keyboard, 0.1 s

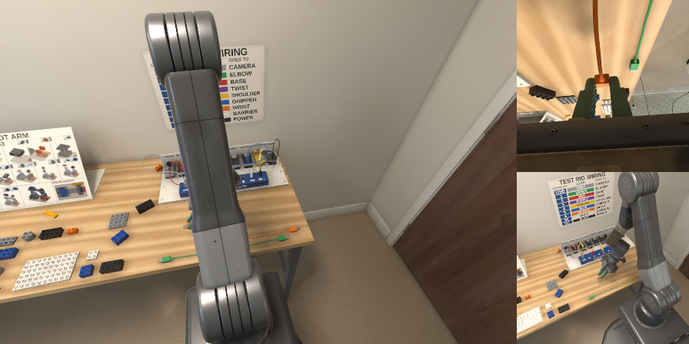R -228 658 431, -58 80 -13, 21 -1 -98, 16. Base. Head -12 44. Camera 755, 0 70 72, 100 0 0

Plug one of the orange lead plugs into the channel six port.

> d15 r4 w20 i1 l6 x16
